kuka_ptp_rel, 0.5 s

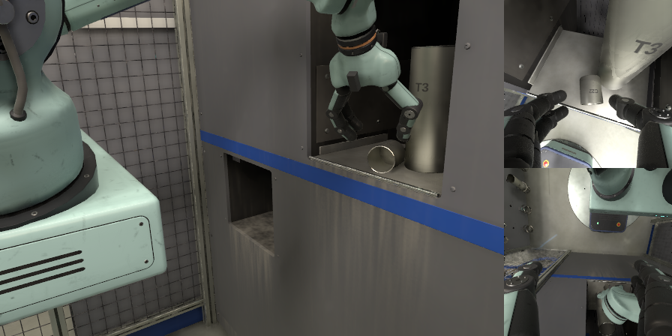R joints -25 -10 -3 107 -55 111 -103, 360 -250 755, 0 0 -100, 0 100 0, 152, tips 0 -92 177, 15 90 178, -15 90 178. L joints -9 68 47 91 112 -95 50, 651 -93 419, 50 19 -85, 34 -94 0, 72, tips 0 48 177, 15 -46 178, -15 -46 178. Torso joints 530. Camera 92 -584 559, 48 83 -28, 86 -51 -5

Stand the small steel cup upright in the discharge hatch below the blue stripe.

R: PTP_REL {A1 0.01, A2 -0.04, A3 -0.03, A4 0.07, A5 0.03, A6 -0.07, A7 0.02}
L: PTP_REL {A1 -0.04, A2 1.23, A3 1.28, A4 -2.91, A5 1.86, A6 -1.16, A7 -2.05}
L: GRIP(72.3)
